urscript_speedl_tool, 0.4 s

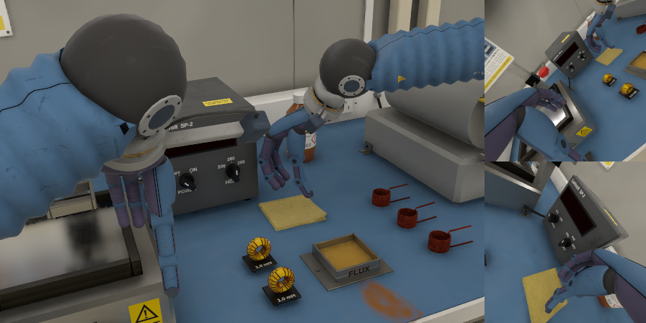R 67 406 751, 3 100 -2, -78 4 63, 46, tips 15 11 144, 23 72 142, 6 72 143, -10 72 137. L -107 300 430, 0 100 0, 35 0 -94, 116, tips 15 27 139, 23 -111 142, 6 -111 142, -10 -112 137. Camera 463, -2 43 90, 100 5 0

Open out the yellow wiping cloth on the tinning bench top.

speedl(in_tool([0.000, 0.005, 0.094, 0.00, 0.00, 0.00]), a=5) # right
rq_move(155) # right
set_thumb([0.000, 0.000, 0.000]) # right
set_index([0.000, 0.000, 0.000]) # right
set_middle([0.000, 0.000, 0.000]) # right
set_ring([0.000, 0.000, 0.000]) # right
speedl(in_tool([0.001, -0.002, 0.000, 0.00, 0.00, 0.00]), a=5) # left
rq_move(0) # left
set_thumb([0.000, 0.000, 0.000]) # left
set_index([0.000, 0.000, 0.000]) # left
set_middle([0.000, 0.000, 0.000]) # left
set_ring([0.000, 0.000, 0.000]) # left
